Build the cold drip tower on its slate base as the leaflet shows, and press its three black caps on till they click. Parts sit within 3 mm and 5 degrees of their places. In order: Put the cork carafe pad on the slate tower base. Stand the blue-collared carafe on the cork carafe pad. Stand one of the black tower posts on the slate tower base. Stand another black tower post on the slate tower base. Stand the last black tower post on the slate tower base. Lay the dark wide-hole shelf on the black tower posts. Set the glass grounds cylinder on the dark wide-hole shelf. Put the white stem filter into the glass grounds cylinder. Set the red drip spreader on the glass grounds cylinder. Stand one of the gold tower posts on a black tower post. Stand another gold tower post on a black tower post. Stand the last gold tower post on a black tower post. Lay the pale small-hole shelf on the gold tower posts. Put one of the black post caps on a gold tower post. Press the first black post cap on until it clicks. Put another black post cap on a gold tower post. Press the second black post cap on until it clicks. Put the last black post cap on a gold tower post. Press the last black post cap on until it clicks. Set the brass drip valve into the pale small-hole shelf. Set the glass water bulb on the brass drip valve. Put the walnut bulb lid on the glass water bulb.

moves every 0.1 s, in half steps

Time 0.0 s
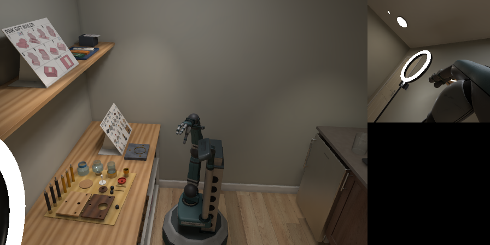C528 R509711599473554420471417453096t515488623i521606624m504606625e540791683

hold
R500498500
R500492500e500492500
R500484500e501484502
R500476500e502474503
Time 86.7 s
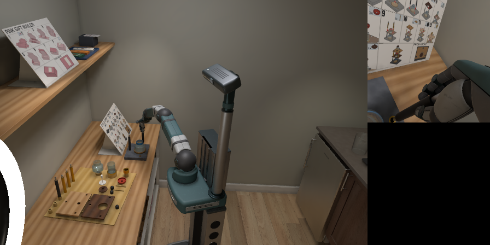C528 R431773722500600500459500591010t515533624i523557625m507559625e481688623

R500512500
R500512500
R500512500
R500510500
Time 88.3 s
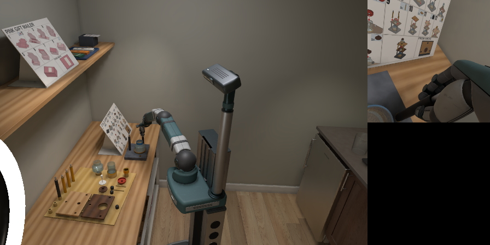C528 R431782722499600500459500591010t515533624i523557625m507559625e480693624

Rt500513496i499494498m499494497
Rt500504499i500498499m500498499
Rt500499500i500501500m500501500
Rt500497500i500503500m500503500
Rt500495500i500505500m500505500
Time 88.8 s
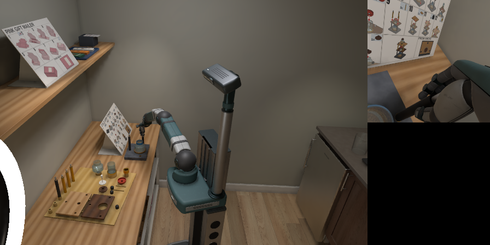C528 R431782722499600500459500591014t515531624i524559626m506561625e480693624

Rt500490500i500512500m500511500
Rt500494500i500510500m500508500
Ri500506500m500504500
Ri500501500
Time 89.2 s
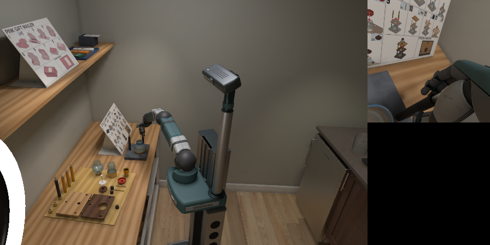C528 R431782722499600500459500591031t515524624i524569626m506570625e480693624

hold
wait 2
R500478500
R500456500
R502440499
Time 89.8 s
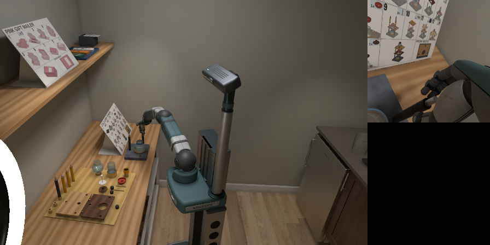C528 R431778722499600500459500591031t515524624i524570626m506570625e480691623

R499438496
R490438487500498500500
R480444470500496500500t500499500i500501500m500501500
R462456443500492500500
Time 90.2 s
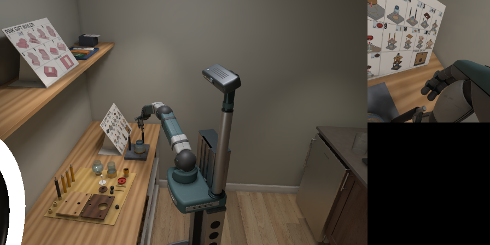C528 R428764718499600500457499590032t515524624i524570626m506570625e481682620

R447470422499488498500
R440478413499484498500
R437478410500484500500
R439478408500484500500
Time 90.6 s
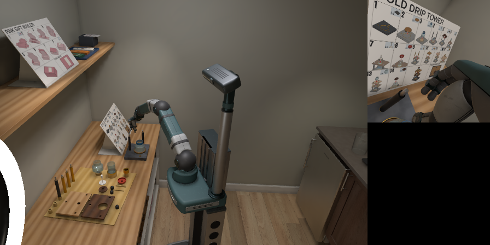C528 R415759700499600500447499585033t515523624i524570626m506570625e477670610

R439478408499484498500
R436480408499484498500
R436484408500484500500
R436488408500484500500
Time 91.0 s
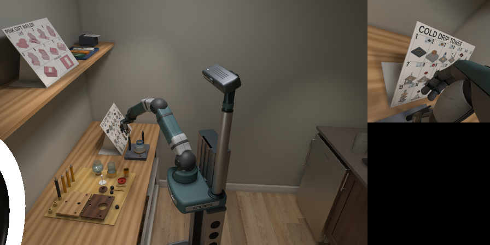C528 R403755681499600500437499578033t515523624i524570626m506570625e474662601

R436490408499482498500
R436492408499482498500
R436494408500482500500
R436496408500482500500
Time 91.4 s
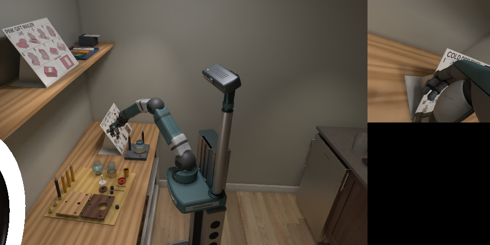C528 R389753662500600500427500569033t515523624i524570626m506570625e470658593

R436498405500482500500
R435500406500482500500
R436502405500482500500
R436504405500482500500
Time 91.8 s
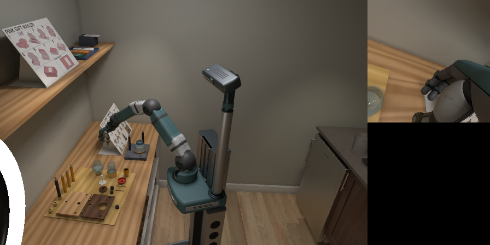C528 R376754642500600500418500558033t515523624i524570626m506570625e465657586

R436504405500480500500
R435504406500480500500
R436504405500482500500
R436504405500482500500
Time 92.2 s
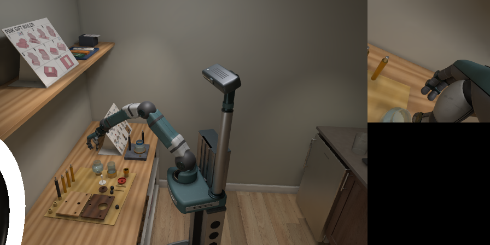C528 R363754623500600500411500546033t515523624i524570626m506570625e460658579

R438504407500482500500
R436506405500482500500
R436504405500482500500
R436506405500482500500
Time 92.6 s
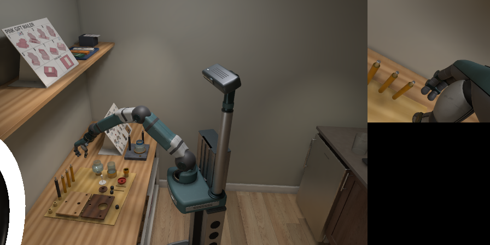C528 R350755604500600500406500533033t515523624i524570626m506570625e453662573

R439506406498484501500
R439508406498484501500
R436508405500484500500
R438508407501484502500
